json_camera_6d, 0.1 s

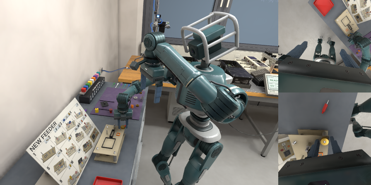R -104 217 1134, -5 88 48, 99 -3 14, 38. L 43 1 724, -5 87 48, -41 -46 79, 110. Base. Camera 824, 5 -87 -48
{"right": {"position": [-0.104, 0.217, 1.134], "rotation": [-0.138, -0.480, 0.866, 0.989, -0.026, 0.143], "gripper": 0.038}, "left": {"position": [0.043, 0.001, 0.724], "rotation": [-0.909, 0.159, -0.386, -0.414, -0.459, 0.786], "gripper": 0.110}, "base": [0.000, 0.000, 0.000]}

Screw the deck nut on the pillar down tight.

{"right": {"position": [-0.104, 0.217, 1.134], "rotation": [-0.138, -0.480, 0.866, 0.989, -0.026, 0.143], "gripper": 0.033}, "left": {"position": [0.043, 0.001, 0.724], "rotation": [-0.909, 0.159, -0.386, -0.414, -0.459, 0.786], "gripper": 0.110}, "base": [0.000, 0.000, 0.000]}
